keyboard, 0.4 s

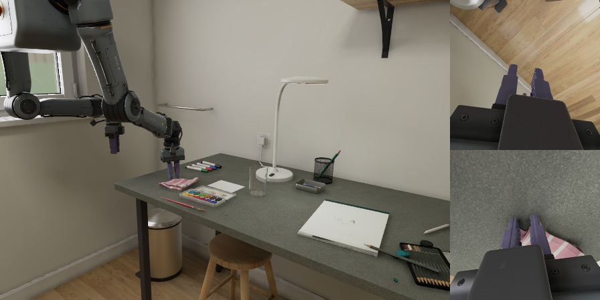R -217 435 1316, 4 100 2, 92 -4 39, 18. L -513 355 1446, 0 100 0, -1 0 -100, 24. Base. Camera 1199, 0 23 97, 100 -1 0

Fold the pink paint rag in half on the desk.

R> a2 f1 s1 x12
